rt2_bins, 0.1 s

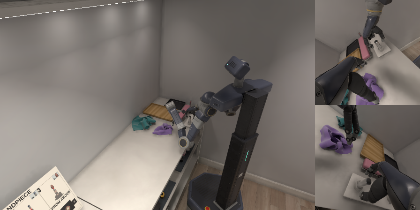R 416 34 83, 0 0 -100, 94 34 0, 52, tips 15 13 124, 24 80 126, 6 81 126, -10 40 66, -21 39 60. L 405 224 124, 0 0 -100, -57 82 0, 96, tips 15 12 123, 21 -106 124, 4 -106 125, -13 -107 122, -28 -104 102. Base. Camera -753 1221 1179, 71 -49 -51, -56 -83 2

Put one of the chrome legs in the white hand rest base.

0 128 128 128 128 128 128 143 128 128 128 128 128 128 128 127 128 128 128 128 128 128 128 128 128 128 128 128 128 0 128 128 128 128 128 128 128 128 128 128 128 128 128 128 128 128 128 128
